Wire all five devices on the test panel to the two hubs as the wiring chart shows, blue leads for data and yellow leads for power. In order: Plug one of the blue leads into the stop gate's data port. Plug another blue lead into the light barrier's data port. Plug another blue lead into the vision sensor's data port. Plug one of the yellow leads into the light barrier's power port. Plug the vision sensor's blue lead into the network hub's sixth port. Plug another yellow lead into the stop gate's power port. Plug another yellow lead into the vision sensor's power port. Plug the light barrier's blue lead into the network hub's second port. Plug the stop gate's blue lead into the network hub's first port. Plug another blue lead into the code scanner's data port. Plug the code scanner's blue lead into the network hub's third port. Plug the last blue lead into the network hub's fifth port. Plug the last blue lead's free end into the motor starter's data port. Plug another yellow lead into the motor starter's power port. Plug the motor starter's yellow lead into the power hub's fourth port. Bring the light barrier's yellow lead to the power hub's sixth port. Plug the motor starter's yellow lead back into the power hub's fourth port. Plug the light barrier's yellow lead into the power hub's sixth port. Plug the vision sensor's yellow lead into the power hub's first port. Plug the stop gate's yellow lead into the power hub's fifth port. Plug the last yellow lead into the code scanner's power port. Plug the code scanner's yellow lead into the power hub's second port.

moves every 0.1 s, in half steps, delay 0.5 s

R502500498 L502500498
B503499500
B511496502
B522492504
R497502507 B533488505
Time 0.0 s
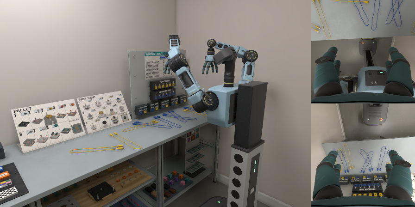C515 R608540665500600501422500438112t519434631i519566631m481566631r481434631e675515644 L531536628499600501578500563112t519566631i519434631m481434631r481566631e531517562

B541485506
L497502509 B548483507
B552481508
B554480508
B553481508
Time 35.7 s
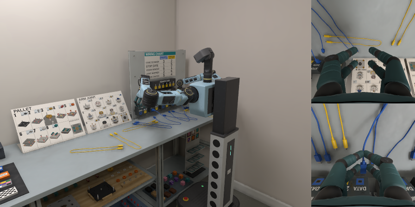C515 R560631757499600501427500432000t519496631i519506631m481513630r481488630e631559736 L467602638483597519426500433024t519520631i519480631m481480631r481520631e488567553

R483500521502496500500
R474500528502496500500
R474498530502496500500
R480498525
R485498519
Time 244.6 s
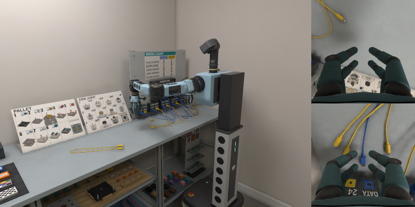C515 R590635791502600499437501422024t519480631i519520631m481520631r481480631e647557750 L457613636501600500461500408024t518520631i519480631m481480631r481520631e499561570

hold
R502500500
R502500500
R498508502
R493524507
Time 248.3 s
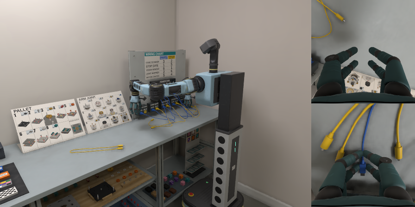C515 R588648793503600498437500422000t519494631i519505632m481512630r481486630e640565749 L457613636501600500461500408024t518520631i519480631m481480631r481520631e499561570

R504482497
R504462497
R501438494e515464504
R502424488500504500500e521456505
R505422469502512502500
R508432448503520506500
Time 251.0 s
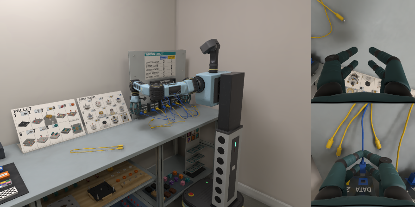C515 R583633788504600496427501432000t519496631i519505632m481511630r481486630e640558749 L457613637501600500461500408024t518520631i519480631m481480631r481520631e499561570

hold
hold
hold
hold
hold
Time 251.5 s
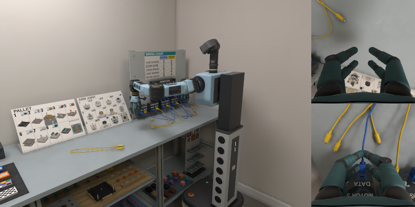C515 R580633791505600495427501432000t519496631i519505632m481511630r481486630e634559748 L458613637501600500461500408024t518520631i519480631m481480631r481520631e499561570

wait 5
R504498499
R504498501
R503498504
R499498504
R497498505
R495498507502500502500
R495498507505500503500
R495500507
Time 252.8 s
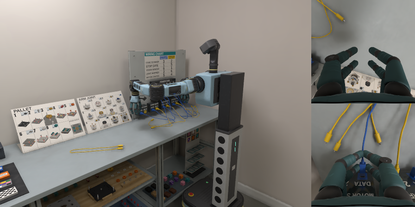C515 R580633791505600495427501432000t519496631i519505632m481511630r481486630e634559748 L458613637501600500461500408024t518520631i519480631m481480631r481520631e499561570

R493500509505500505500
R493500509
R491498509
R490498512
R490498514502500502500
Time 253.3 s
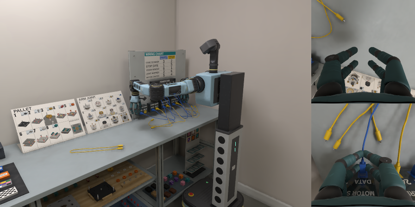C515 R579633792504600496427501432000t519496631i519505632m481511630r481486630e633560748 L458613636501600500461500408024t518520631i519480631m481480631r481520631e499561570

R490500514
hold
hold
hold
hold
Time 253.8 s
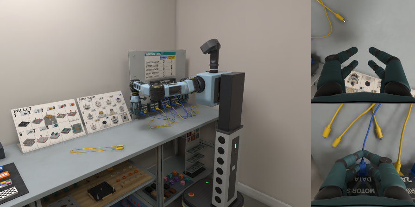C515 R578633794503600498427500432000t519496631i519505632m481511630r481486630e632561748 L458613636500600500461500408024t518520631i519480631m481480631r481520631e499561571

R500502502500500500500
hold
hold
hold
R502500500500500500500
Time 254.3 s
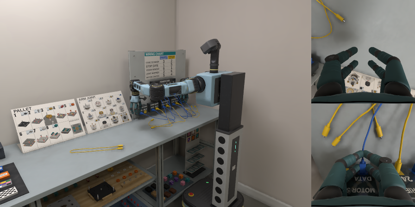C515 R577633794503600498427501432000t519496631i519505632m481511630r481486630e630561747 L458613636500600500460500408024t518520631i519480631m481480631r481520631e499561571

hold
hold
hold
R502500500
hold
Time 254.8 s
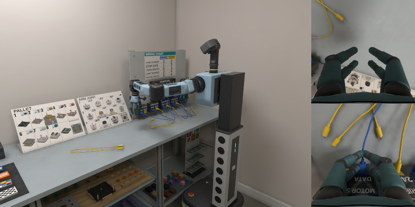C515 R577633794503600498427501432000t519496631i519505632m481511630r481486630e630561747 L458613636501600500461500408024t518520631i519480631m481480631r481520631e499561571

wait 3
R499498504500500502500t500520487i500468476m500469481r500531482
R495498509503500504500t500503496i500489492m500487494r500514494
R494496511t500487500i500511499m500505500r500497500
Rt500485501i500516500m500509501r500494501
Ri500518500m500509500r500493501
Ri500510501r500494501
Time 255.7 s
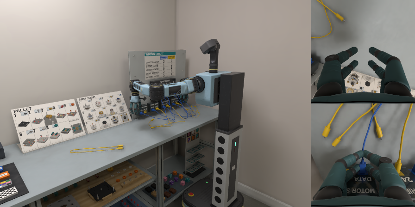C515 R577633794504600497427501432000t519496631i519505632m481511630r481486630e631561748 L458613636501600500461500408024t518520631i519480631m481480631r481520631e499561570

Ri500503500m500502500r500495500
Rm500499500r500496500
hold
R504498499
R510486496r500499500
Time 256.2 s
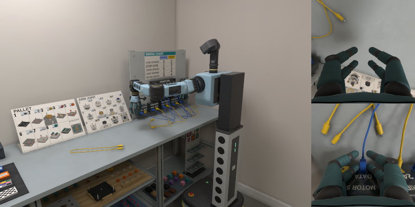C515 R576633795502600499427501432019t519482631i519517631m481519631r481482631e630561747 L457613637501600500461500408024t518520631i519480631m481480631r481520631e499561571

R517470493500502500500
R526452488500504500500
R534440484498508500500r500501500
R536438482498508500500r500502500
R534442483498508500500
R524458488r500502500
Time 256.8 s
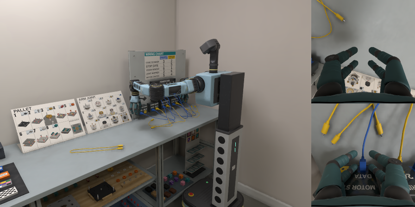C515 R577633795502600499426501432025t519480631i519521631m481520631r481478631e631561748 L457613636501600500461500408024t518520631i519480631m481480631r481520631e499561570

R513476494500504498500
hold
hold
hold
hold
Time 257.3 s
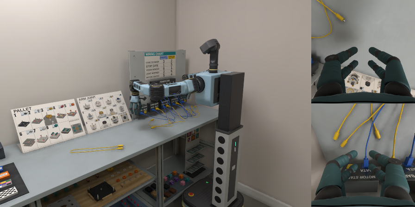C515 R582622792502600499424501436025t519480631i519521631m481520631r481479631e641554749 L458613636501600500461500408024t518520631i519480631m481480631r481520631e499561570

Rt500499500i500501500m500501500r500499500
Rt500490503i500510503m500511503r500490503
Rt500474504i500526504m500527504r500473504
Rt500463501i500538501m500538501r500462501
Rt500466497i500536497m500536497r500464497
hold
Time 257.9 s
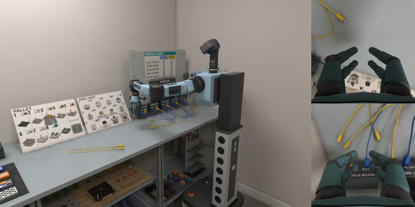C515 R583619792502600499422501437025t519480631i519521631m481520631r481480631e643553749 L458613637501600500461500408024t518520631i519480631m481480631r481520631e499561570

hold
hold
hold
R510494496500508502500t499509500i500491500m500490500r500509500
R517492493498520502500t499511500i500488500m500488500r500512500
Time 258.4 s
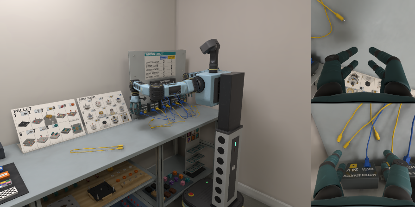C515 R583619792503600499422501437103t519440633i519559633m481559633r481442633e643553749 L458613637501600500461500408024t518520631i519480631m481480631r481520631e499561570

R527508490498534500500t500510500i500489500m500488500r500511500e520494501
R535530488498546500500t500510499i500490499m500489499r500511499
R544552487500558500500t500510500i500489500m500489499r500511500
R550564486500566500500t500510495i500489495m500488493r500511494
R550564486498568500500t500512488i500488489m500486487r500513488
R546562487498564500500t500516482i500483482m500484483r500517482
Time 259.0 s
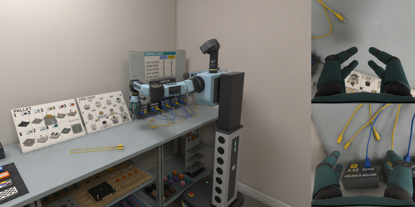C515 R584618791502600499420501440100t518442632i519559632m481558631r481442632e645553749 L457613637501600500461500408024t518520631i519480631m481480631r481520631e499561570

R541562489498554500500t500514485i500486485m500487486r500514485
R533566493500544500500t500510490i500489489m500491490r500510489
R525564494500530500500t500509494i500491492m500492493r500508493e502518502
R515556496500516502500t500507497i500492495m500492496r500507496
R508536497500508502500t500502499i500498498m500498498r500502498
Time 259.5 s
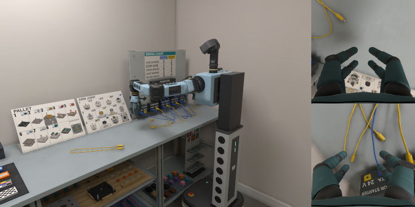C515 R592628789501600498403501477066t518459626i519542627m481540626r481459627e653555750 L458613637501600500461500408024t518520631i519480631m481480631r481520631e499561570

R504518497t500502499i500497499m500497499r500503499
Rt500502499i500497499m500497499r500503499
Rt500501500i500499500m500499500r500501500
Rt500502499i500496498m500496498r500504498
Rt500500501i500499500m500500501r500501500
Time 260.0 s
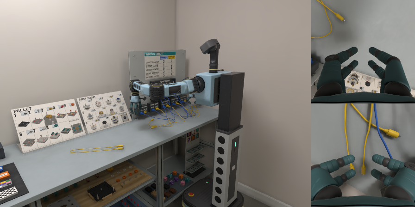C515 R598641787500600497400501507029t519478609i519524610m481523610r481476610e657559749 L458613637501600500461500408024t518520631i519480631m481480631r481520631e499561570

Rm500500501
Ri500501501m500501501r500499501
R500498500
hold
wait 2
R499512506500498500500
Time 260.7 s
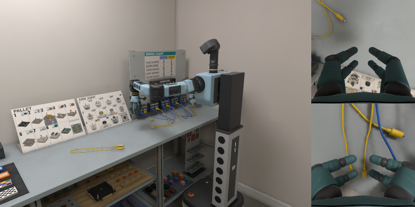C515 R598644787500600497400500508024t519480609i519520609m481520609r481480609e657560749 L458613637501600500461500408024t518520631i519480631m481480631r481520631e499561570

R494526515
R493538519
R493542517502498498500
R496536513
R499530506
R498522502
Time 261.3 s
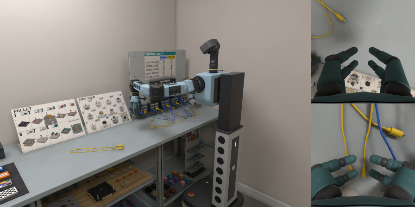C515 R598645788500600497400500508024t519480609i519520609m481520609r481480609e656560749 L458613637501600500461500408024t518520631i519480631m481480631r481520631e499561570

R498516500
R496508501i500499500
hold
hold
hold
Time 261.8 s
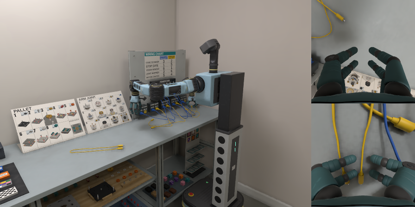C515 R596652791501600497400501507025t519480609i519521609m481520609r481480609e650565749 L458613637501600500461500408024t518520631i519480631m481480631r481520631e499561570

Ri500499500
hold
Rt500505500i500495500m500495500r500505500
hold
Rt500505500i500495500m500495500r500505500
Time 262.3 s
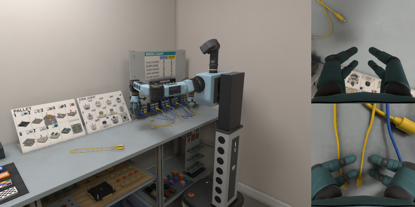C515 R595654791501600497400501507025t519480609i519521609m481520609r481480609e648566749 L458613637501600500461500408024t518520631i519480631m481480631r481520631e499561570

Rt500505500i500495500m500495500r500505500
Rt500505500i500495500m500495500r500505500
Rt500505500i500495500m500495500r500505500
Rt500505500i500495500m500495500r500505500
Rt500505500i500495500m500495500r500505500
Rt500505500i500495500m500495500r500505500
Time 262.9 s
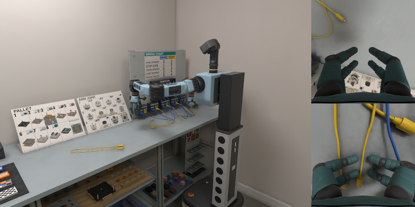C515 R595654791501600497400501507016t519485609i519517609m481516609r481484609e648566749 L458613637501600500461500408024t518520631i519480631m481480631r481520631e499561570

Rt500505500i500495500m500495500r500505500
R502502498t500505500i500495500m500494500r500505500
Rt500505499i500494499m500494499r500504499
R504502499m500499499r500501499
Ri500493498r500501498
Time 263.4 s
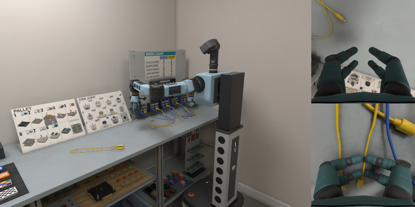C515 R595654791501600497400501507002t519492610i519511609m481509609r481491609e648566749 L458613637501600500461500408024t518520631i519480631m481480631r481520631e499561570

Ri500492497
hold
Rt500503497i500496497m500498498
Rt500505495i500493493m500494495r500506495
Rt500508493i500489490m500490492r500510492
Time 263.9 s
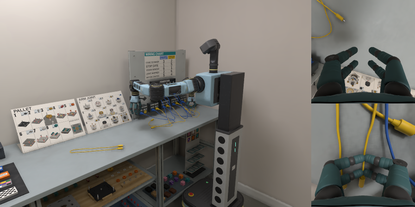C515 R595653791501600498400501507000t519497611i519508612m481507611r481492611e648566749 L458613636501600500461500408024t518520631i519480631m481480631r481520631e499561570

Rt500509492i500486488m500488490r500512490
hold
Rr500511492
Rt500508494i500487491m500490493r500509494
Rt500506496i500491494m500493495r500506496
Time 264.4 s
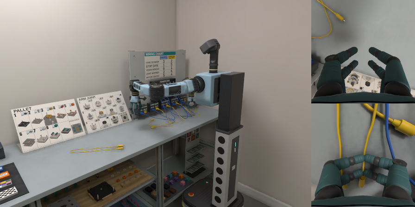C515 R595654791501600497400501507000t519497611i519508611m481507610r481492610e648566749 L457613636501600500461500408024t518520631i519480631m481480631r481520631e499561570

R504486499500498500500t500505496m500494496r500505496
R504464499500494500500i500492494r500505496
R508444501498484500500i500491494r500506496
R514434502496470501500t500506495i500490493m500493494
R525440502494452499500t500507495m500492494r500508495
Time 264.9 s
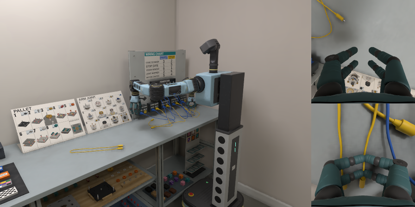C515 R595654791501600497400501507000t519497610i519508611m481506609r481494609e648566749 L458613637501600500461500408024t518520631i519480631m481480631r481520631e499561570

R529450504492440499500t500507494i500488491m500491493r500509493
R531466505491430497500t500508493i500487490m500490492
R532476509491426497500i500486489m500489491r500510492e494492503
R532486513491426495500t500509493
R529492518489426494500
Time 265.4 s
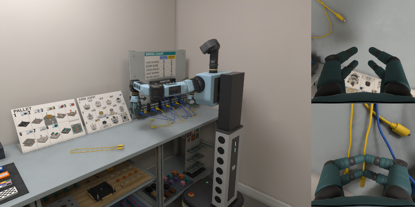C515 R597647792501600497400501499000t519497610i519508611m481506610r481493609e651563750 L458613637501600500461500408024t518520631i519480631m481480631r481520631e499561570

R516504522488434490500
R499520531486450486500
R485532535485464484500
R478522518492480489500
R478502489504498501500
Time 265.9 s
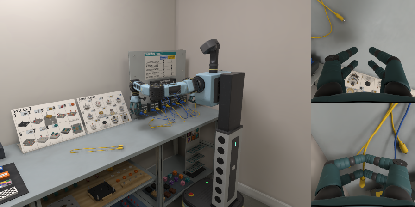C515 R603639793505600492412501452000t519497610i519508611m481506609r481494609e654560750 L458613637501600500461500408024t518520631i519480631m481480631r481520631e499561570

R483478466514512512500
R492464453522518521500
R497460444524518525500e622450503
R496478452520516523500r500511492e597466497
R494502464515512520500e558486497
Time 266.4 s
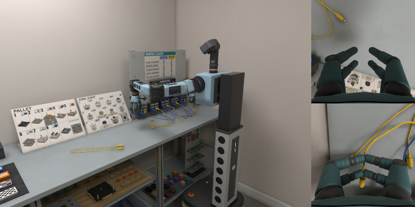C515 R604642800517598485434500425000t519497610i519508611m481506609r481494609e636567748 L457613637501600500461500408024t518520631i519480631m481480631r481520631e499561570

R493514481
hold
hold
hold
hold
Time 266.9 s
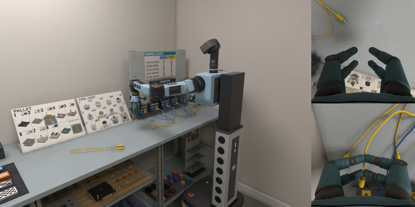C515 R601637792505600499428502431000t519497610i519508611m481506609r481494609e655559749 L458613636501600500461500408024t518520631i519480631m481480631r481520631e499561570

hold
hold
R497500505500492502500
R494498513500486502500
R487498522500480502500
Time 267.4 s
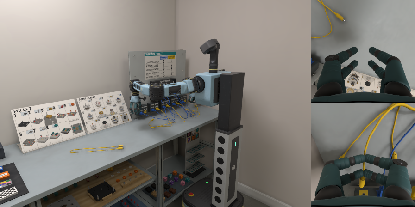C515 R600639789499600502425501433000t519497610i519508611m481506610r481494609e659558749 L458613637501600500461500408024t518520631i519480631m481480631r481520631e499561570

R482498527502480502500
R480498527502484502500
R483498521
R490498514
hold
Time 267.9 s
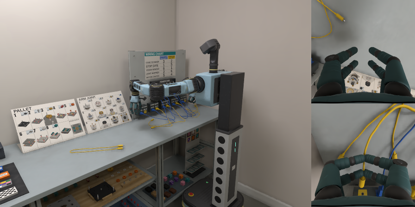C515 R599639791499600502429500430000t519497610i519508611m481506610r481494609e658559749 L458613637501600500461500408024t518520631i519480631m481480631r481520631e499561570

hold
hold
hold
R500498500t500510492i500484487m500487489r500512490
R497498505t500510491i500484486m500486488r500513489
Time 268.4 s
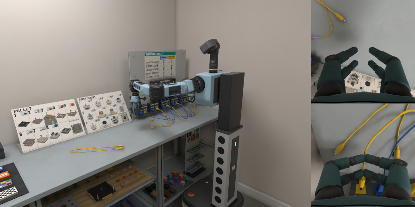C515 R596639796498600502435500424000t519497610i519508611m481506610r481494609e653560750 L458613637501600500461500408024t518520631i519480631m481480631r481520631e499561570

R493500507
R491500509i500483486
R491500509
R491500509t500509492i500485488m500488490r500511491
R491500509t500508493i500486489m500489491r500510492
R490498512t500509492i500485487m500488489r500511490
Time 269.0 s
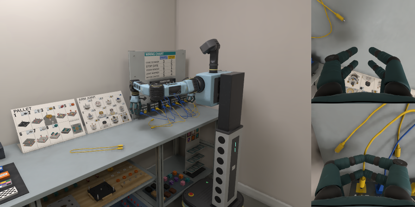C515 R595639796498600502435500424000t519497610i519508611m481506609r481494609e651560750 L458613637501600500461500408024t518520631i519480631m481480631r481520631e499561570

R488498512t500510491i500484486m500487488r500513489
R486498512
R486500514
R486500514
R500500500
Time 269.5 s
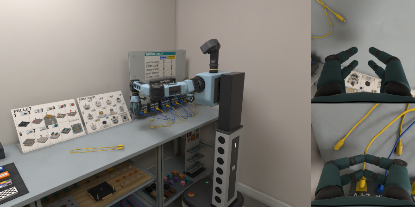C515 R594639798498600502435500424000t519497610i519508611m481506609r481494609e648561750 L458613636500600500460500408024t518520631i519480631m481480631r481520631e499561571

hold
hold
hold
hold
hold
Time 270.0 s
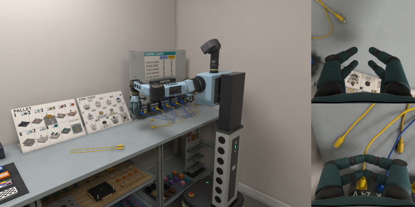C515 R593639799498600503435500424000t519497610i519508611m481506609r481494609e645562750 L458613636500600500460500408024t518520631i519480631m481480631r481520631e499561571

R500500500500500500500
hold
hold
hold
hold
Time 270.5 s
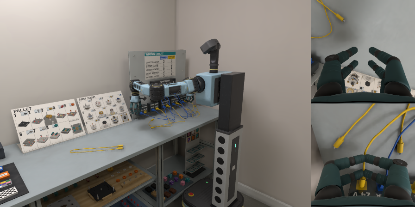C515 R593639799497600503435501424000t519497610i519508611m481506609r481494609e647562750 L458613636501600500461500408024t518520631i519480631m481480631r481520631e499561571

Rt500506493i500487489m500490491r500509492
R498496502498500498500t500496497i500498495m500500497r500499497
Rt500489499i500507498m500509500r500491500
Rt500488500i500510499m500511500r500489500
Rt500491501i500509501m500511500r500490501
Rm500506501r500495501
Rm500502500
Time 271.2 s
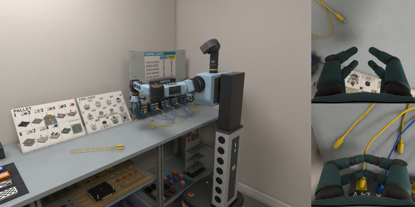C515 R593640799497600503435501424000t519497609i519508610m481506609r481494609e648562750 L458613636501600500461500408024t518520631i519480631m481480631r481520631e499561571

Rm500499500
hold
R504498497
R507486495
R515468494
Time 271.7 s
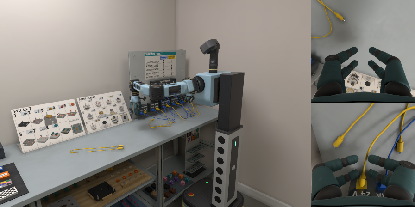C515 R592639799498600502435500424017t519484609i519517609m481518609r481483609e646562750 L457613637501600500461500408024t518520631i519480631m481480631r481520631e499561570

R522450488
R528440485
R528440485
R526448488
R519464491
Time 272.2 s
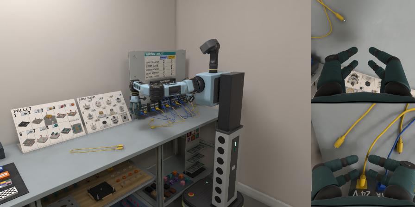C515 R593638799498600502435500424017t519484609i519517609m481517609r481483609e647562750 L457613637501600500461500408024t518520631i519480631m481480631r481520631e499561570

hold
hold
hold
hold
B500503500
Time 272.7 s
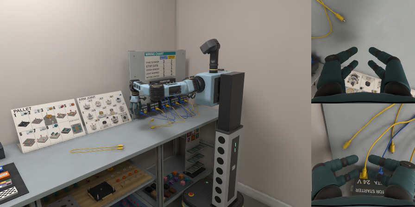C515 R598627797498600503435501424017t519484609i519517609m481517609r481483609e656557749 L458613637501600500461500408024t518520631i519480631m481480631r481520631e499561570

B500513502
B500527503
B499538504
B499540504
B500533504
B500518502
